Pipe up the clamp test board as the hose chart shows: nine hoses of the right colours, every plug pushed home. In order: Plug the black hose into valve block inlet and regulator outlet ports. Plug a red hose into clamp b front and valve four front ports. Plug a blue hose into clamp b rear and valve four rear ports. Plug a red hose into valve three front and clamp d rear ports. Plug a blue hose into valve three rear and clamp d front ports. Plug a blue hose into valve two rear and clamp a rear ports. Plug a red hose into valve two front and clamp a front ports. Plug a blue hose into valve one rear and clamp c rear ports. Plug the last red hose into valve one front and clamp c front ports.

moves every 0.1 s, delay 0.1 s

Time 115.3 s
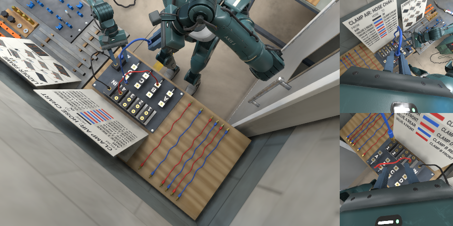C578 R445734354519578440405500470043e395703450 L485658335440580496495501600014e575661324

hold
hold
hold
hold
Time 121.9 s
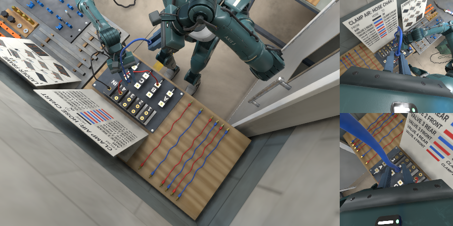C578 R457737330526578443408502461026e402704425 L485658335440580496495501600014e575661324

R497496500
R497496500
hold
hold
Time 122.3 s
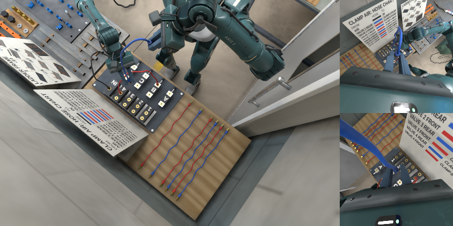C578 R456736330526578443408501461022e402703426 L485658335440580496495501600014e575661324

R500500500500500500478
hold
hold
hold
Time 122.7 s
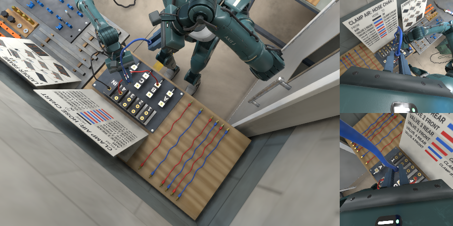C578 R455735330526578443408501461013e402703426 L485658335440580496495501600014e575661324

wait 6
R499501500500499500500 L499504500500502500500
R496501499500498500500 L498509499500504500500
R492501498500496500500 L496517497500507500500
R489501498500494500500 L494524497500510501500
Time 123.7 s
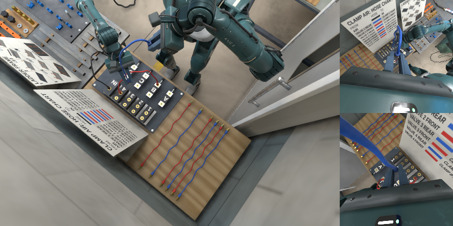C578 R455736330526578443409501459012e402703426 L485660335440580498497501600014e575662324

R487502499500493500500 L491531497500513500500
R485503499500492500500 L489535497500514500500
R484503499500492500500 L488538496500515500500e499521491
R484502498500491500500 L489538495500515500500
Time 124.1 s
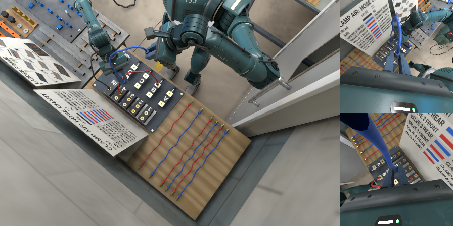C578 R449737330533578447414502449012e401705428 L480674333441580510518501598014e575673319

R485502497500491501500 L491538496500515500500
R485503497500492501500 L491539498500514500500
R484503498500492500500 L491542498500514500500
R484503498500491500500 L492544499500513500500e497521495
